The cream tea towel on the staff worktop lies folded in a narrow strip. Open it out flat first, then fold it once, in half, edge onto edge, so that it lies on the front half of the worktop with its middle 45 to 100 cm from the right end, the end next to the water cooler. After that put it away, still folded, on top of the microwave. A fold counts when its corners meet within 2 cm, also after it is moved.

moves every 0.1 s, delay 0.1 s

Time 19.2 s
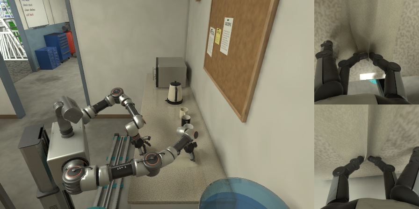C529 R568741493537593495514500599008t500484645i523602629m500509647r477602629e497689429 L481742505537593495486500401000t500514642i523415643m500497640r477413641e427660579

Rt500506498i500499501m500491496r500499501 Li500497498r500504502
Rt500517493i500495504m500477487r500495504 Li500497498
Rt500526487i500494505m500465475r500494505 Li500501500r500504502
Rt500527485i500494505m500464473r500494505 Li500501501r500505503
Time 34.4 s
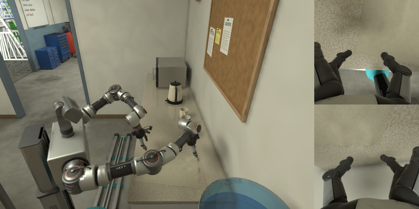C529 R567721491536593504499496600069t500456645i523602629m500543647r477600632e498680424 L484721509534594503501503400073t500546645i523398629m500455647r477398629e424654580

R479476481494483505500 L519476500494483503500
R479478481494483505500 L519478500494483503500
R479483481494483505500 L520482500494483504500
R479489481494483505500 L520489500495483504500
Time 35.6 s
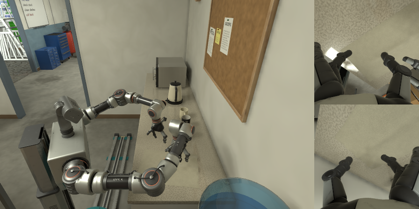C529 R539711465516599502427511568071t500455645i523602629m500544647r477600632e500678392 L509711509514599501573490432072t500546645i523398629m500456647r477398629e436656562

R478506481497482505500e496497478 L520506500498482504500
R479507481497482505500e494494475 L520506500498482503500
R479506480498482505500 L519506500498482504500
R478506480498482505500 L520507500499482504500
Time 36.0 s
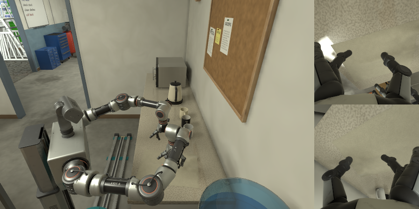C529 R530714457509600501411507545071t500455645i523602629m500544647r477600632e498678382 L518714510507600500589493455072t500546645i523398629m500456647r477398629e441660553

R479510480498482505500 L520510499499482504500
R480515481499483505500 L519515499499483504500
R484525486499487504500 L515525500500487503500
R490533491499491503500 L510533500501492501500
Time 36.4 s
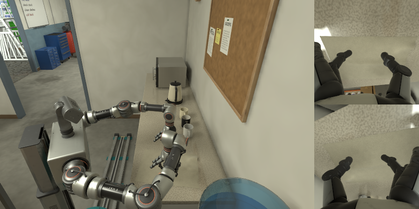C529 R520719448502600500402502520071t500455645i523602629m500544647r477600632e495681372 L526720509500600499598500480072t500546645i523398629m500456647r477398629e447667539

R496532496 L505532501500496500500
R499525499500499501500 L502526501
R499514501 L500514500
hold
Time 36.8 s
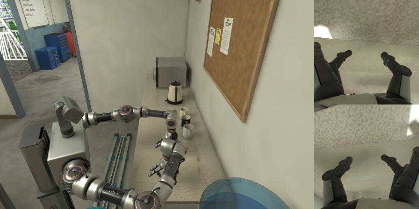C529 R518732447500600500401500514071t500455645i523602629m500544647r477600632e494687369 L528732509500600499599500485072t500546645i523398629m500456647r477398629e449676536

hold
hold
R501508500t500503500m500497500r500503497 L500509497501500500500t500498500m500503500
R501517500t500505500m500495500 L500517494t500495500m500505500
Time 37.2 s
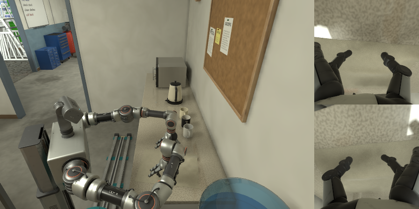C529 R518733447500600500401500515071t500455645i523602629m500543647r477600632e494688369 L527734509500600500599500485072t500546645i523398629m500456647r477398629e449676536

R501519500m500495500 L500519495m500505500
R500517500t500505500m500495500r500503497 L500517497t500495500m500505500
R499514500t500501500m500499500 L500513499t500495500m500505500
R499510500t500508499i500498502m500488498r500502498 L499510500t500499500m500502500
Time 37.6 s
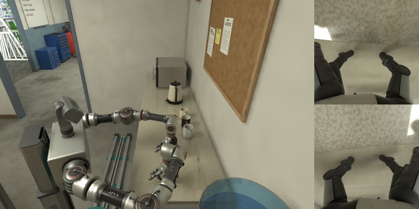C529 R519741447500600500401500515061t500460645i523602629m500538647r477599632e494691368 L527741507500600500599500485061t500540645i523398629m500462647r477398629e449680535

R500506500t500502500i500501500m500498500r500503497 L500506500t500492499i500502502m500513498r500502502
Rt500507499i500499501m500490499r500503497 Lt500498500i500499500m500501500r500499500
Rt500516497i500494505m500480495r500500499 Lt500494499i500501501m500508499r500501501
Rm500479495r500496503 Lt500487498i500504504m500516497r500504503
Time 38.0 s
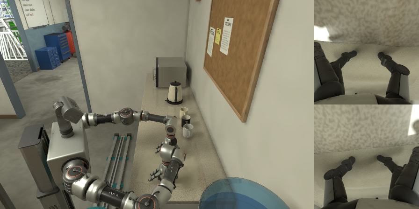C529 R518742447500600500401500515050t500463645i523602630m500531645r477598633e494692368 L527742507500600500599500485052t500537645i523397629m500468646r477397629e449681535

Rt500511498i500494505m500488498r500495504 Lt500488498i500508506m500515497r500508506
Rt500494502i500505496m500514504r500508493 Lt500492499i500508506m500509499r500508506
Rt500486503m500520505 Lt500505502i500495495m500488503r500492493
Rt500483503m500517503r500509493 Lt500511502m500483503
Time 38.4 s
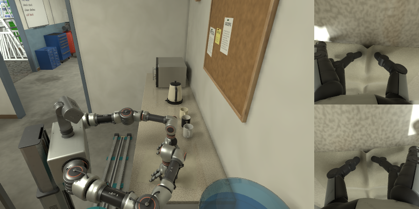C529 R518742447501600500401501515032t500473643i523599632m500522645r477596635e494692368 L527742507500600500599500485030t500528643i523406636m500481644r477409639e449681535

Rt500501502m500498502r500505495 Lt500499502m500500502r500489491
Rt500504500m500497501 L500504500m500503501
Rt500505500 Lt500496501m500504501
Rt500506500m500495500 Lt500495500m500504501
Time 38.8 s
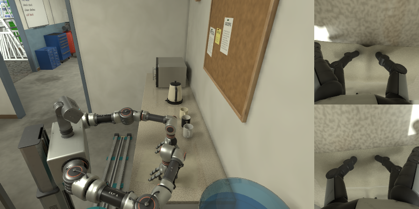C529 R518741447500600500401500515042t500467645i523603629m500527646r477601630e494692368 L527742507500600500599500485038t500531645i523398629m500475646r477399631e449681536

Lt500495500m500504501
Rt500505500 Lt500494500m500504500
Rt500506500m500496500 Lt500495500m500505500
Rm500496501 Lt500495500m500505500
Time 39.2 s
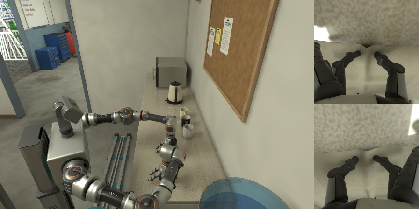C529 R518741447501600500401501515035t500471645i523603629m500523646r477602629e494692368 L527741507500600500599500485031t500527645i523398629m500478646r477399631e449680536

Rt500505500m500496501 Lt500495500
Rt500505500m500496500 Lt500495500m500504500
Rt500505500m500495500 L501505501t500495500m500504500
Rt500505500m500495500 Lt500495500m500504500
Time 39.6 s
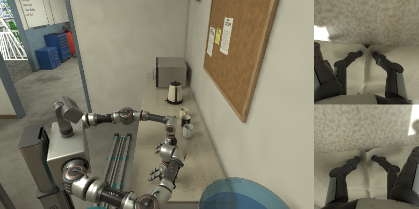C529 R518741447501600500401501515026t500476645i523603629m500519646r477602629e494692368 L527741507501600500599499485021t500522645i523398629m500483646r477399631e449680536

Rt500505500m500496500 Lt500495500m500504500
Rt500505500m500496500 Lt500496500m500504500
Rt500505500m500496500 Lt500496500
Rt500505500m500496500 Lt500496501m500504501
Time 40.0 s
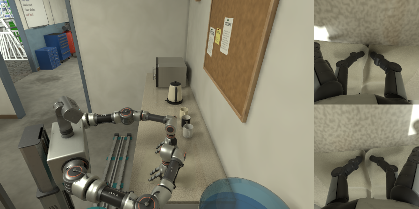C529 R518741447501600500401501515015t500481645i523603629m500514646r477602629e494692368 L527742507501600500599499485012t500517644i523398629m500488646r477399631e449681536

Rt500504500m500496500
Rt500504500m500496500 Lt500496501m500504501
R501504500t500504500m500496500 Lt500496500m500505500
Rt500504500m500496500 Lt500495500m500505500
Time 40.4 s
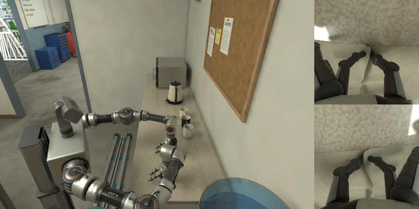C529 R518741447501600500401501515006t500486644i523603629m500509646r477602629e494692368 L527741507501600500599499485003t500513645i523398629m500492647r477399631e449681536

Rm500496501 Lt500499500m500505500
Rt500499500 Lt500491497i500501501m500513494r500499499
Rt500503499m500495498 Lt500481490i500503503m500528483r500502502
Rt500515494i500497502m500479489r500498502 Lt500472484i500505504m500539471r500505504
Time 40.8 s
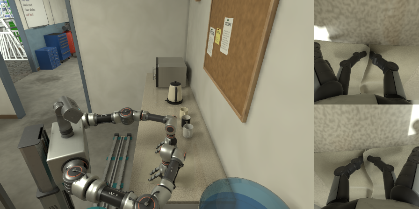C529 R518741447500600500401500515004t500486645i523603629m500508647r477602629e494692368 L527741507500600500599500485002t500513645i523398629m500493647r477399631e449681536

Rt500525488i500494505m500467478r500496504 Lt500472484i500506505r500507506
Rt500527485i500494505m500463473r500494505 Li500506505r500507506
Ri500494505r500494505 Li500506505r500507505
Ri500494505r500494505 Li500507505
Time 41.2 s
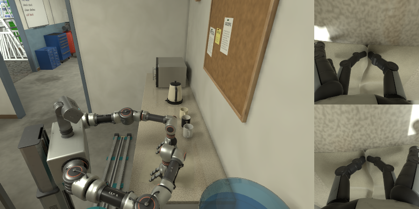C529 R518742447500600500401500515000t500490644i523596635m500507646r477597634e494692368 L527742507500600500599500485000t500511644i523405635m500494646r477408638e449681535

Ri500493505r500493505 Li500507504
Ri500493505r500493505 Li500507504
Ri500496503r500493504 Li500507504
R501500500i500496502r500493504 L501501500i500507504
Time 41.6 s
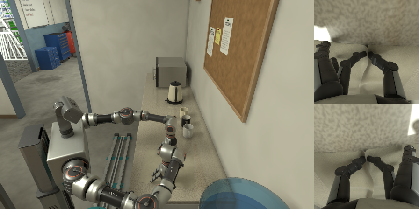C529 R518742447500600500401500515000t500490644i523590640m500507646r477590639e494692368 L527742507500600500599500485000t500511644i523413640m500494646r477414642e449681535

R501492499500499499500i500499501r500493504 L501493500500500499500i500507503r500497498
R501484499500499498500r500493504 L501484500500500497500i500506503
R499477500499500497500i500498501r500494503 L499477501500500497500i500504502
R498475500499501497500i500499500 L498474501499499497500
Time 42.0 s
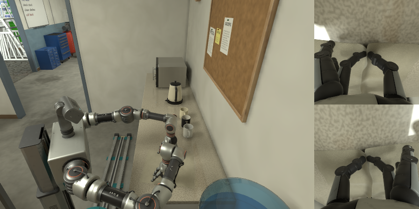C529 R519737447502600500401502514000t500490644i523588641m500507646r477582643e494690368 L527737507502600500599498485000t500511644i523420644m500494646r477414642e449678538

R499475500500500497500r500497501 L499475501499500497500
R501474499500500497500i500498501r500498501 L501474501499500497500
R500473499499500497500i500495502e500483501 L501473500499500498500
R499471499499500497500i500495503 L499471500500500497500
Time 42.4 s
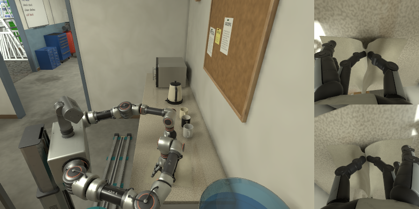C529 R519726446507600499401507514000t500490644i523585642m500507646r477578645e494685368 L527726508507600499599493486000t500511644i523422645m500494646r477414642e447671541

R499469500499500497500i500496502 L499469501500500497500
R499467500499500497500i500496502e499478502 L499467502499500497500
R499466500499500496500i500498501e497471501 L500466501499500496500
R499464500499500496500i500498501e495469499 L500465501500500496500
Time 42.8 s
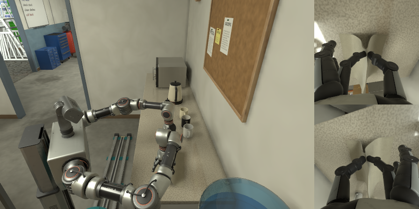C529 R518712446512599498402512514000t500490644i523580644m500507646r477578645e494677369 L527712508512599498598488486000t500511644i523422645m500494646r477414642e445664543

R499462501499500496500e494466502 L499462503500500496500
R500463507500499496500e495466508 L499463509499499496500
R502469519500499496500e498469518 L499469521499499496500
R503478531499498497500e500471528 L499478533499498496500
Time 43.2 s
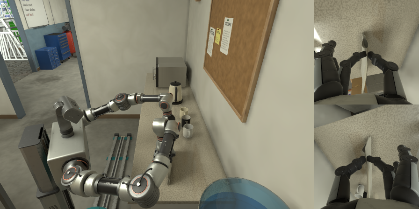C529 R518696448518598498403518513000t500490644i523579645m500507646r477578645e492662371 L527696511518598498597482487000t500511644i523422645m500494646r477414642e442655544

R504489540499498498500 L500489542
R505497544500497498500 L499497545500497499500e490496525
R506500543 L500500544500497499500e490497524
R505501542500497499500 L499500543500497499500
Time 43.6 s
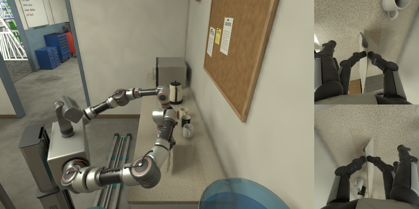C529 R520691466521598497403521509000t500490644i523579645m500507646r477578645e493654385 L526691529521598498597479490000t500511644i523422645m500494646r477413642e438652555

R504501542500497498500 L498500543500497499500
R504501543501497498500 L498500544500497499500
R505501543501497499500 L499501543500497499500
R505502542500497499500 L500501542501497499500
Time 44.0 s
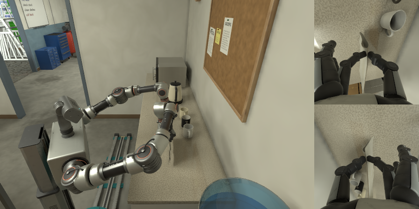C529 R522691486522597499403522505000t500490644i523579645m500507646r477578645e494652407 L526691550523597499597477495000t500511644i523422645m500494646r477413642e433653566

R505502541 L500500542501498499500
R504501541501498499500 L498500542500498499500
R504501541501497498500 L498500541500497499500
R504501538500497498500 L499499539500497499500
